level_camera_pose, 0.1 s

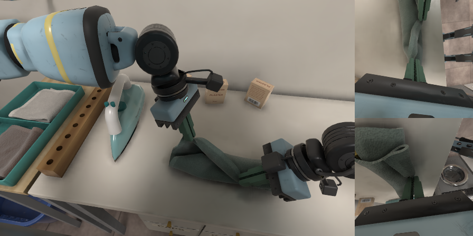R 166 415 164, -56 83 9, -15 0 -99, 5. L 28 336 243, 30 94 -17, -48 0 -88, 3. Base. Head 9 49. Camera 1282, 0 75 66, 100 0 0
R542604291444583509485500401005 L507584311530594483452500412003 B500500500 E500500

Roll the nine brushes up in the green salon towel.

R542604291444583509485500401006 L507584310530594484454500411001 E501500
